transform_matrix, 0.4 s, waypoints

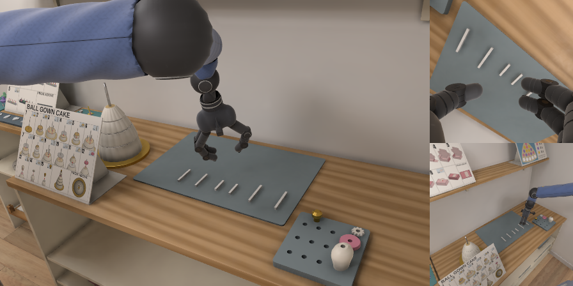R 704 -565 189, 24 -1 -97, -55 82 -15, 55, tips 0 -39 165, 15 38 166, -15 38 166. Base. Camera -150 -1113 788, 72 49 -49, 52 -85 -10
matrix: -0.802 -0.546 0.242 0.704 -0.565 0.825 -0.012 -0.565 -0.193 -0.146 -0.970 0.189; gripper: 0.055; thumb: 0.000 -0.039 0.165; index: 0.015 0.038 0.166; middle: -0.015 0.038 0.166
base: 0.000 0.000 0.000

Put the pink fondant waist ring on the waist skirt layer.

matrix: -0.902 -0.404 0.150 0.685 -0.414 0.910 -0.038 -0.713 -0.121 -0.096 -0.988 0.154; gripper: 0.056; thumb: 0.000 -0.040 0.165; index: 0.015 0.038 0.165
